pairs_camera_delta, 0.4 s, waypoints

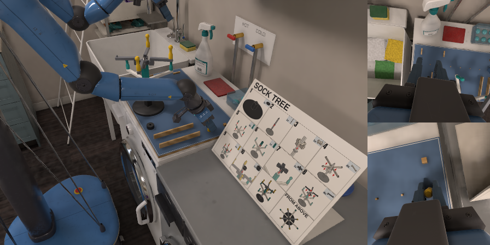R 106 14 1093, 45 55 70, 43 56 -71, 19. L -72 -472 1242, 42 58 70, 38 58 -72, 30. Base. Camera 1570, 0 -79 -62

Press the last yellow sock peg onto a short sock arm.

R: position x=+0 y=-15 z=-11 grip=-19 | L: position x=+0 y=+0 z=+0 | base forward=+0 left=+0 turn_left=+0.0
